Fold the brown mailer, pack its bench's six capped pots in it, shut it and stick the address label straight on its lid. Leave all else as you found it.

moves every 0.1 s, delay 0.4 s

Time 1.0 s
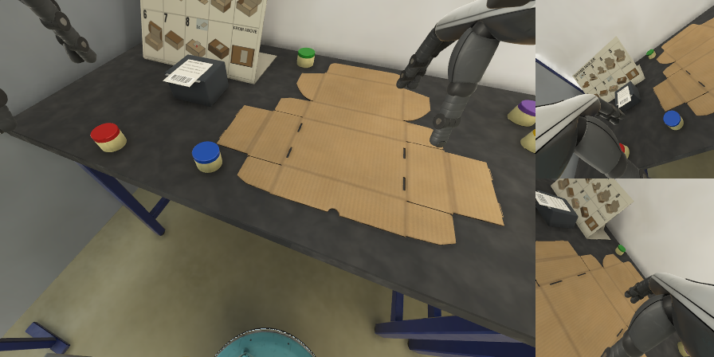C554 R549542310500600500506500600096t515488623i521606624m504606625e617513267 L446528300500600500493500400096t515512623i521394624m504394625e377507263 E504554

hold
R500498500 L500498500
R500493499e499501502 L500493499e501499505
R500486498e497498503 L500487498e502495506
R500481498501500500500e497493501 L500481498501500500500e503490504
R500477499e495490501 L500477499e504488505
R500475500e495487500 L500475500e504485504
R500476500e496485498 L500476500e503483501
R500479500e496485497 L500479499e503483499
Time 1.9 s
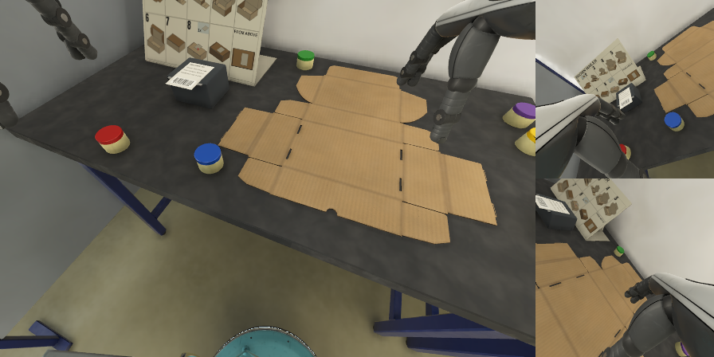C554 R549541312500600500506500600096t515488623i521606624m504606625e616516269 L446527302500600500493500400096t515512623i521394624m504394625e378509266 E504554

R500482500e497486497 L500482500e502485499
R500481500e497486497 L500481500e502485499
R500481500e497486498 L500480500e502484499
R500481500e497485497 L500481500e502484499
R500479500e497483497 L500480500e502483499
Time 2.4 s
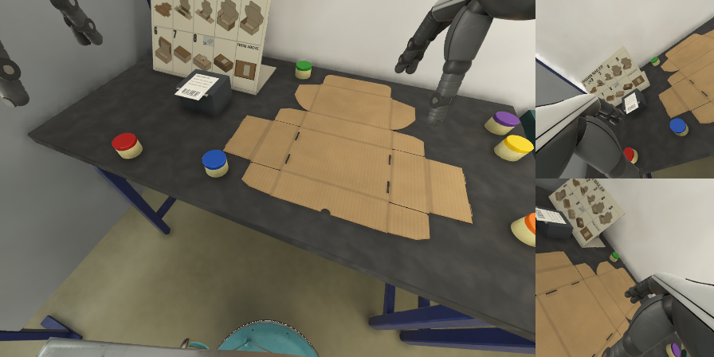C554 R550539317500600501506499600096t515488623i521606624m504606625e614519274 L446525307500600501493501400096t515512623i521394624m504394625e380511272 E504554

R500479500e496483497 L500479500e503483499
R500483500e497486497 L500482501e502485499
R500482501e497485497 L500482501e502484499
R500478501e496483498 L500478501e503482499
R500481500e496486498 L500481500e503485500
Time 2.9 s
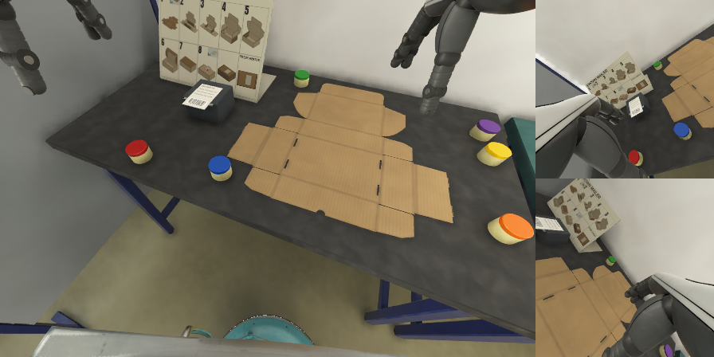C554 R550540322500600501506499600096t515488623i521606624m504606625e613523278 L447526312500600501493501400096t515512623i521394624m504394625e382515277 E504554

R500482501e496487499 L500482500e503486501
R500481501e495486499 L500481501e504485501
R500483500499500500500e496488499 L500482501499500500500e503486501
R500488501e497492499 L500488501e502489501
Re497499501 L500495502e501496502
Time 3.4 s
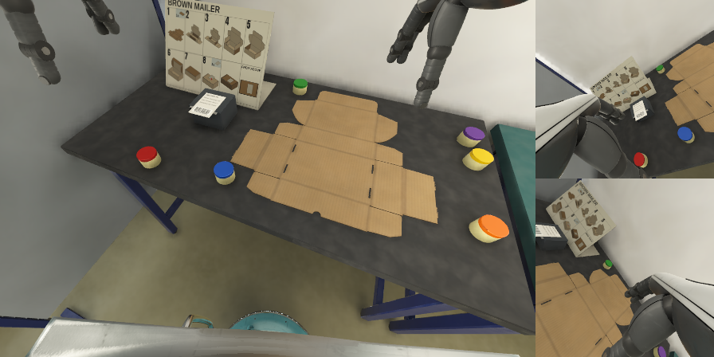C554 R550541327500600501506499600096t515488623i521606624m504606625e612526281 L447527317500600501493501400096t515512623i521394624m504394625e384517282 E504554

R500499501 Le503501503
hold
hold
hold
L500499499
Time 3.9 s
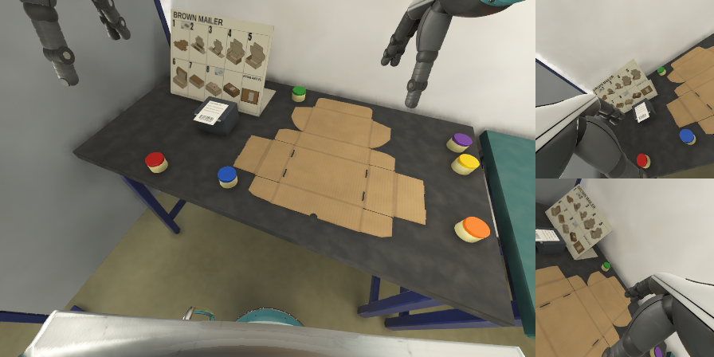C554 R551544331500600500506500600096t515488623i521606624m504606625e610530284 L447530321500600500493500400096t515512623i521394624m504394625e385520285 E504554

B505499494
B516495480
B530489462
B541485448
B546483442
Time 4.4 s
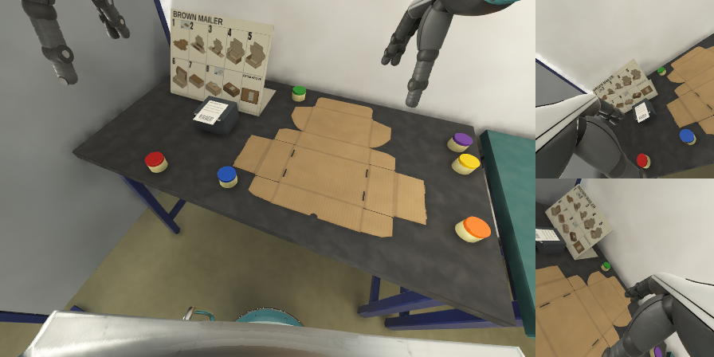C554 R551543331500600500506500600096t515488623i521606624m504606625e609530284 L447529321500600500493500400096t515512623i521394624m504394625e385521286 E504554

B544484445
B536487455
B523492470
B509497488
hold
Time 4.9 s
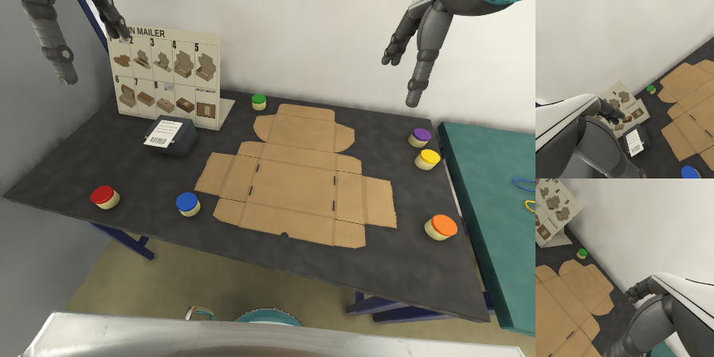C554 R551543331500600500506500600096t515488623i521606624m504606625e607530283 L447529321500600500493500400096t515512623i521394624m504394625e383521280 E504554

hold
hold
hold
hold
hold
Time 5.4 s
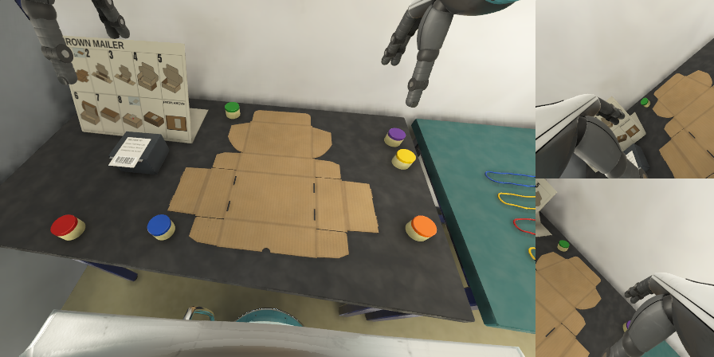C554 R551543331500600500506500600096t515488623i521606624m504606625e610530285 L447529321500600500493500400096t515512623i521394624m504394625e386521286 E504554

hold
hold
L497513498499493499500t500497501i500503501m500503500e493499492
L494527495498485499500t500496501i500505501m500505500e490498488
L493532494498482498500t500495501m500505500e490496486
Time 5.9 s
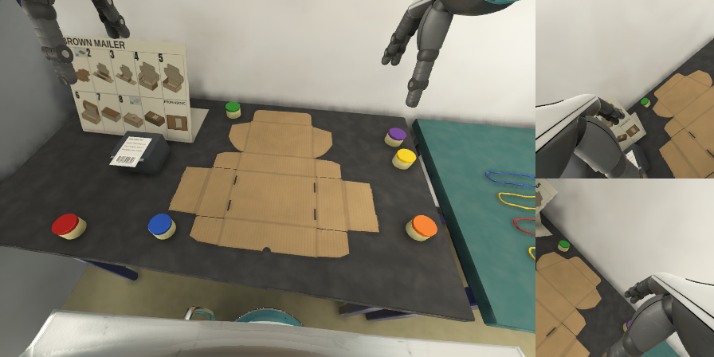C554 R551543331500600500506500600096t515488623i521606624m504606625e610530284 L447529321500600500493500400096t515512623i521394624m504394625e385521286 E504554

L493531494498482498500t500495500i500506500m500505500e492496488
L493532495498482498500t500498500i500501500m500501500e492497489
L493532495498482498500t500489502i500507501m500504500e496500494
L493532494498482498500t500498500i500501500m500502500e497503497
L493531494497482499500t500492501i500505501m500503500e498501499
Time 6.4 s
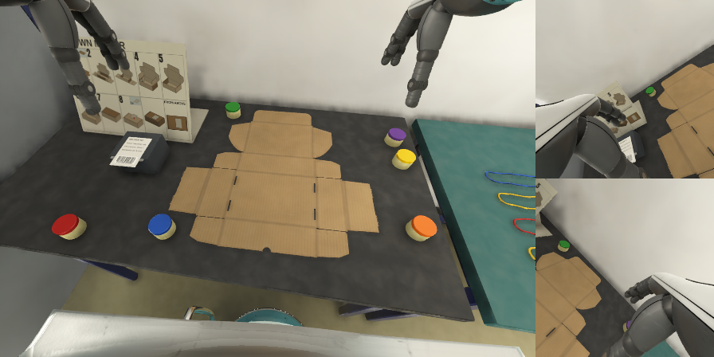C554 R551543331500600500506500600096t515488623i521606624m504606625e610530284 L445538319502600498511498401094t515508624i521399625m504398625e382520282 E504554

L493530496498482499500t500483500i500510501m500506500
L494531497498482498500t500503499i500498499m500501500
L494531498498482498500i500495499m500499500e502506504
L494531499497482499500i500493499e501502504
L494530499498482499500e502507506
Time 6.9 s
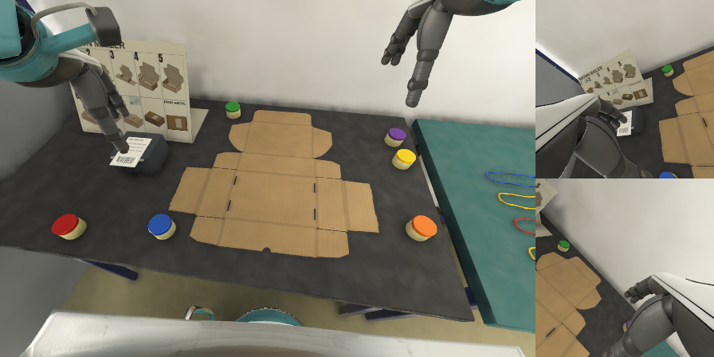C554 R551543331500600500506500600096t515488623i521606624m504606625e610530284 L442556316506600495543493410082t516500625i521405626m504402625e380520278 E504554

L493531497498482498500e501510505
L492533495498482498500
L492533493498482498500
L493533490498482499500
L493532489498482499500
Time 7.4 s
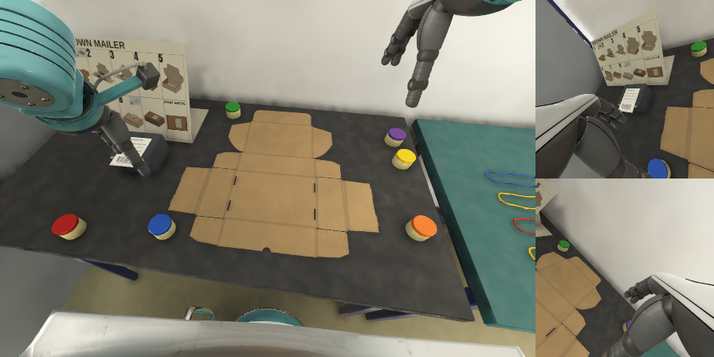C554 R551543331500600500506500600096t515488623i521606624m504606625e610530284 L438572315511599494570488430084t515502624i521404626m504404625e381524281 E504554

L492532489498483498500
L492532490498482498500
L493532492498482498500
L494529494498484499500
L496518496498490499500
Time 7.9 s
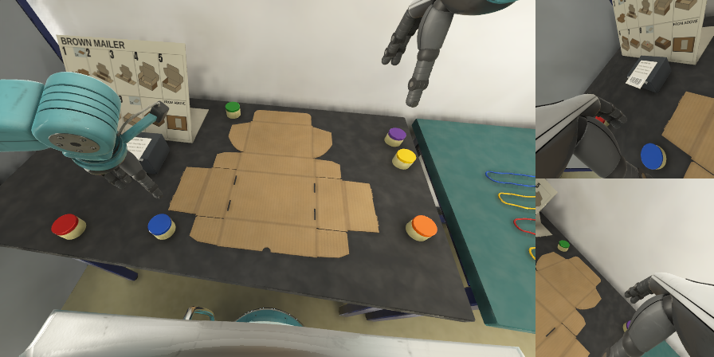C554 R551543331500600500506500600096t515488623i521606624m504606625e609530284 L434592310517598495590483460084t515503624i521403626m504403625e381531282 E504554

hold
L500500500500499500500
hold
hold
L500520501t500496500i500502500m500503500e501506502
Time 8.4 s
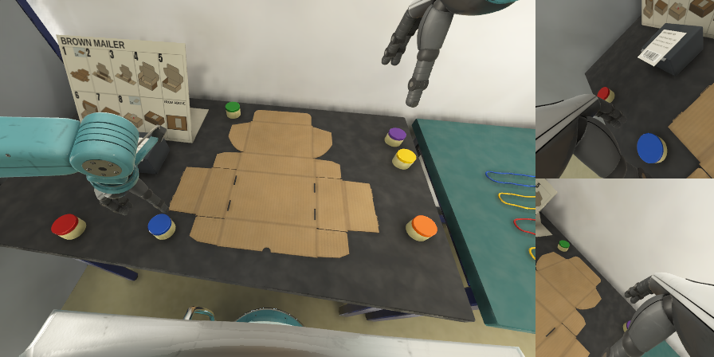C554 R551543331500600500506500600096t515488623i521606624m504606625e610530284 L431605306521598496597479486084t515503624i521403626m504403625e380539282 E504554

L499539501t500494500i500504500m500505500e504513504
L499547500t500494500i500504500m500505500e506518505
L500545500t500494500i500504500m500505500e507519505
L500536500t500494500i500504500m500505500e506516504
L500525500t499494500i500504500m500505500
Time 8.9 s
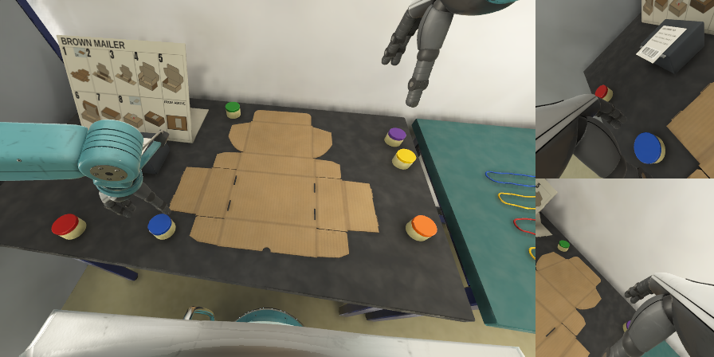C554 R551543331500600500506500600096t515488623i521606624m504606625e610530284 L431611307520598496597479486081t516501624i521405626m504405625e381540282 E504554

L500513500t499495500i500504500m500505500
Lt500495500i500504500m500505500
L500500500t500495500i500504500m500505500
Lt500496500i500504500m500505500
Lt500496500i500504500m500505500
